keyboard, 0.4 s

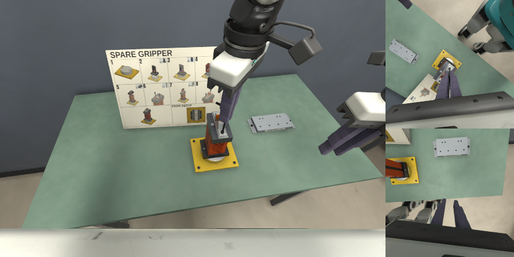R 349 356 192, 0 100 1, 100 0 -6, 24. L 81 299 253, 0 100 0, -60 0 -80, 4. Base. Head 0 54. Camera 1359, 0 81 58, 100 0 0

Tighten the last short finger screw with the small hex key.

L> d1 e28 x4
